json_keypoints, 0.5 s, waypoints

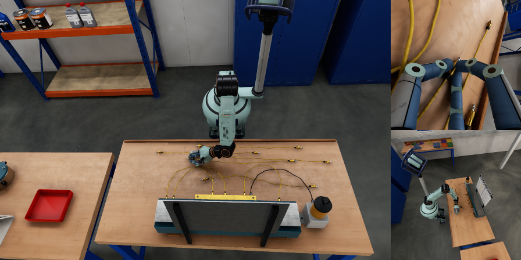R 383 -212 17, -11 -83 -54, -90 -15 42, 8, tips 0 -13 146, 7 4 144, -12 8 146. Base. Camera 1204 -18 1310, -62 -11 -78, -6 99 -10
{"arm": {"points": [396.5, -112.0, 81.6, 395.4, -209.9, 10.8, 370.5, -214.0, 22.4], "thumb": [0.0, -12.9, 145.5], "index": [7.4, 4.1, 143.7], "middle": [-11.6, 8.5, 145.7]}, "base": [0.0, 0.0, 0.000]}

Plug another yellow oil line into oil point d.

{"arm": {"points": [389.0, -108.5, 94.2, 385.0, -206.5, 23.9, 362.5, -209.8, 34.3], "thumb": [0.0, -11.3, 145.0], "index": [8.4, 5.0, 144.7], "middle": [-9.6, 4.4, 144.7]}}
